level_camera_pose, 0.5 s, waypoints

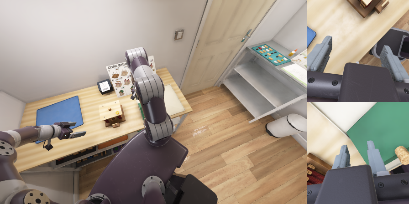R -113 779 510, -1 100 -1, 98 1 -21, 36. L -472 679 216, 28 88 39, 81 0 -58, 94. Base. Head -52 59. Camera 888, 0 85 52, 100 0 0
R472695377499600499598501479036 L382670304528588539581500442094 B500500500 E500500

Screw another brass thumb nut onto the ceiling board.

R494703397500600500590500544036
